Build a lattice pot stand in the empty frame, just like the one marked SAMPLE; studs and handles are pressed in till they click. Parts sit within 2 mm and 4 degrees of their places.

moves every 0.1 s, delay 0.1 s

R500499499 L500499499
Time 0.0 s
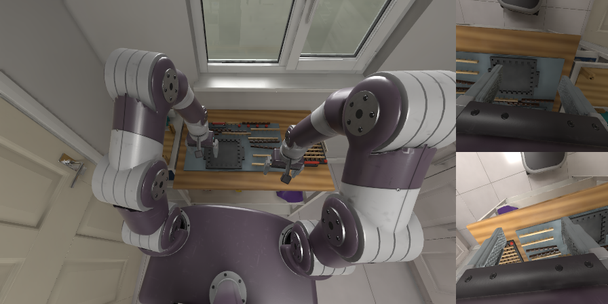C558 R552655317500600500401500513094e553537282 L478661343500600500401500513094e470545307 E507559

B500500502
B500499506
B500498512
B500497519
B500496526
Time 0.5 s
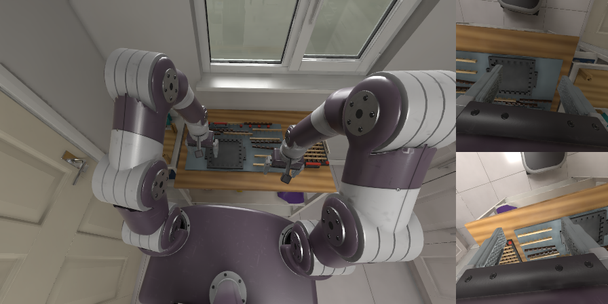C558 R552655317500600500401500513094e553537282 L478661343500600500401500513094e470545307 E507559

B500494532
B500493538
B501493543
B501492549
B501491555
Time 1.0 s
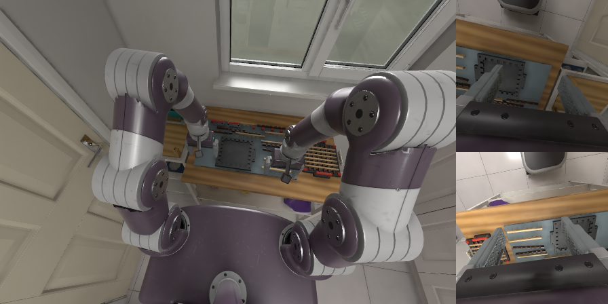C558 R552655317500600500401500513094e553537282 L478661343500600500401500513094e470545307 E507559

B500490560
B501489564
B501489568
B501488572
B501487575
